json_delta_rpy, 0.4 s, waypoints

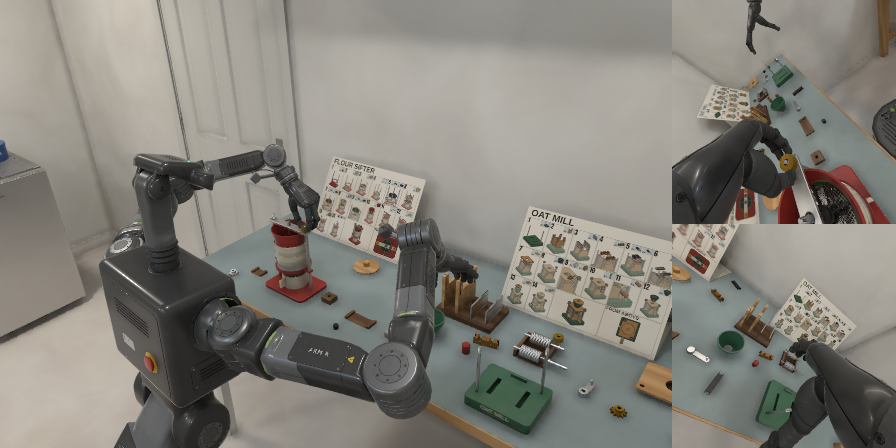R 460 -380 273, 1 0 -100, 100 0 1, 96, tips 13 -27 114, 21 122 114, 4 122 115, -13 123 111, -29 119 91. L 529 155 245, 3 -1 -100, -8 100 -2, 20, tips 15 -29 124, 24 -64 125, 6 -64 125, -11 -43 56, -22 -41 51. Base. Camera -407 -965 991, 61 64 -46, 70 -71 -6

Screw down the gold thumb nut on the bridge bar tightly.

{"right": {"position": {"x": -0.4, "y": 0.0, "z": -1.4}, "rotation": {"roll": 0.0, "pitch": 0.1, "yaw": 0.0}, "thumb": {"thumb_x": 2.0, "thumb_y": -0.8, "thumb_z": -0.8}, "index": {"index_x": 0.0, "index_y": 0.2, "index_z": -0.8}, "middle": {"middle_x": 0.1, "middle_y": 0.0, "middle_z": 0.0}, "ring": {"ring_x": 0.1, "ring_y": -0.5, "ring_z": 0.3}, "little": {"little_x": -0.2, "little_y": -0.1, "little_z": 0.1}}, "left": {"position": {"x": 0.5, "y": 0.2, "z": -0.6}, "rotation": {"roll": 0.1, "pitch": 0.1, "yaw": -2.6}, "grip": 0.12, "thumb": {"thumb_x": -0.4, "thumb_y": -2.6, "thumb_z": -0.6}, "index": {"index_x": 0.0, "index_y": 2.1, "index_z": -0.5}, "middle": {"middle_x": 0.0, "middle_y": 2.0, "middle_z": -0.6}, "ring": {"ring_x": -0.2, "ring_y": -0.2, "ring_z": -0.2}, "little": {"little_x": 0.5, "little_y": 0.0, "little_z": -0.1}}, "base": {"forward": 0.1, "left": 0.1, "turn_left": 0.0}}
